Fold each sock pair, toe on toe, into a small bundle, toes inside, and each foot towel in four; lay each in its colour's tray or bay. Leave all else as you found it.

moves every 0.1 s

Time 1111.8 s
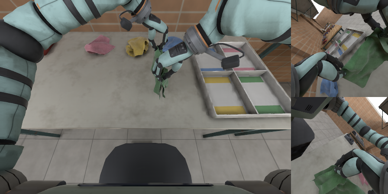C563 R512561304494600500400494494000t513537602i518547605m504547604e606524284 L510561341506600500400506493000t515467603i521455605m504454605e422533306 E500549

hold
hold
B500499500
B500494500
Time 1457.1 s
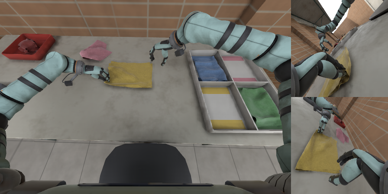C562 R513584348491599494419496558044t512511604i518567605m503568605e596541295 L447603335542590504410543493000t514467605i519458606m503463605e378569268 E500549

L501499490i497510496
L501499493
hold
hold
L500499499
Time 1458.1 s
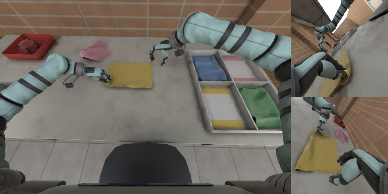C562 R513584348491599494419496558044t512511604i518567605m503568605e596541295 L449603333542590503410543493000t513467605i518458605m503461605e377569267 E500549

L506498501t500501499i499494500m501491500
L504497500t500502499i500493499m501494499
L504497500t500503500m500495499
L505497500m500497500
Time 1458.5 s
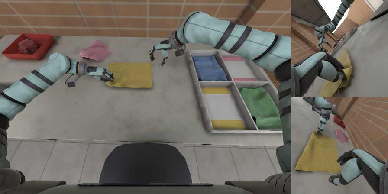C562 R513584348491599494419496558044t512511604i518567605m503568605e596541295 L450603333543590503410543493005t513469604i517451605m504452605e378570268 E500549

L501498499t500506500i500495500m500494500
L494499499t500505500
L491498499t500507500i500494500m500494500
L491497500t500510500i500491500m500491500
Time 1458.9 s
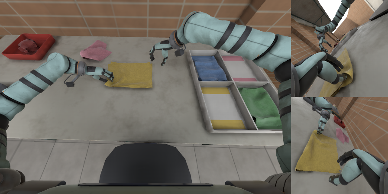C562 R513584348491599494419496558044t512511604i518567605m503568605e596541295 L449603334543590503410543493018t512475604i518445605m504445605e377569268 E500549

L490496501t500514500i500486500m500486500
L488495501t500515500i500485500m500485500e498494501
L487495501
L487495501
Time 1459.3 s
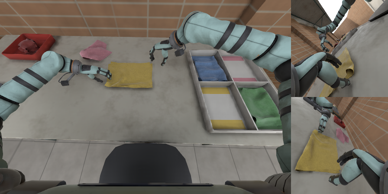C562 R513584348491599494419496558044t512511604i518567605m503568605e596541295 L444602335543590503410543493048t512491604i518430605m504430605e376567267 E500549

L492491505500501503500
L497486511499503508500
L502483515499504510500
L504482516500503510500
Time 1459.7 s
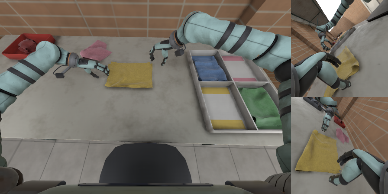C562 R513584348491599494419496558044t512511604i518567605m503568605e596541295 L441597339534594501406534496052t512493604i518428605m504428605e378562273 E500549

L504483517500503510500
L503484517500504510500
L502488511500503507500
L502494503
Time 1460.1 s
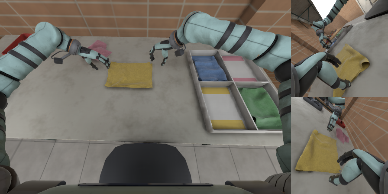C563 R513584348491599494419496558044t512511604i518567605m503568605e596541295 L442591346522597499403522501052t512493604i518428605m504428605e384557282 E500549

hold
hold
R490501492501495499500i500501500m500501500 L511500507501500502500
R479504486501489498500t500498500i500502500m500502500 L523501515500501505500
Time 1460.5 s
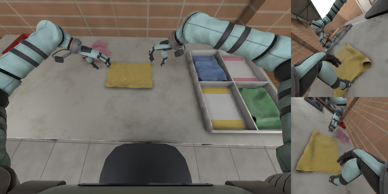C562 R512584348491599494418496558044t512511604i518567605m503568605e595542295 L443591347521598499402521501052t512493604i518428605m504428605e386557284 E500549

R476505485501487498500i500502500m500502500 L528500518500501506500
R476505484502487498500t500498500i500502500m500502500 L527499517501501505500
R475505484502487498500t500498500i500502500m500502500e481503509 L527499517501501505500
R475504485502487498500t500498500i500502500m500502500 L527499517501501505500
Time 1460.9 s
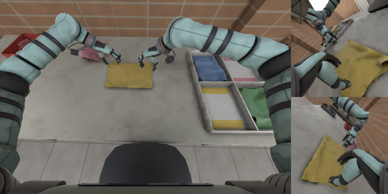C563 R500587340496600495407499538048t512509604i518570605m503570605e587543299 L456592356512599499401512503052t512493604i518428605m504428605e397556294 E500549

R475505486502487498500t500498500i500502500m500502500 L527499518501501505500
R473506485501488499500 L526501518501500506500
R470510487502489499500 L525505513501500505500
R468514490503490500500 L523508509501500504500
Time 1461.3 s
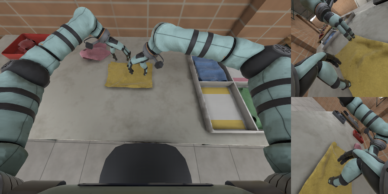C563 R487591335500600497402500520051t512507604i518572605m503572605e577546303 L467594363504600499400505505052t512493604i518428605m504428605e412554301 E500549

R466515491502491500500 L521509508501500503500
R468515491502492500500 L519510507501500503500
R481514494 L512511503
R494512497501499501500 L504511499
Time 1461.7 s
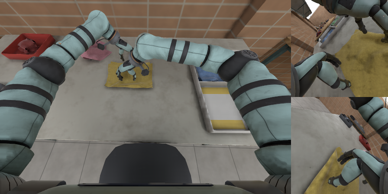C563 R475598332500600499400500509052t512507604i518572605m503572605e566552304 L474599367501600499400501505052t512493604i518428605m504428605e422555304 E500549

R500510498 L501510498
R502509499 L500509497
R501505499 L500505498
R501501499
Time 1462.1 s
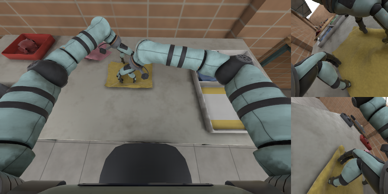C563 R474603332500600500400500508052t512507604i518572605m503572605e565554304 L474604367501600500400501505052t512493604i518428605m504428605e422557304 E500549

R501499499
hold
hold
hold
R500502499 L502502495
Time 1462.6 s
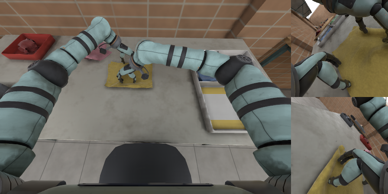C563 R475603332500600500400500509052t512507604i518572605m503572605e566555304 L474604367501600500400501505052t512493604i518428605m504428605e422557304 E500549

R501506500 L503504493
R501506499 L502503494e500500500
R501503499 L501501496
R500501499 L500500498
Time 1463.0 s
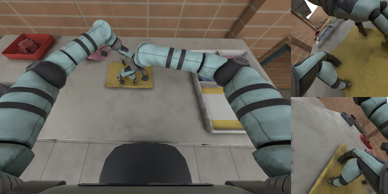C563 R475606332500600500400500509052t512507604i518572605m503572605e565556304 L475606365501600500400501505052t512493604i518428605m504428605e420558303 E500549

R500501498 L500501498m500500501
R500501499
R500501499 Lt501501500
Rt501499500
hold
Ri500501500
R500502499500500499500
R501503499t501503501i500498500m500498501 L499502498t501497500i500503500m500502500
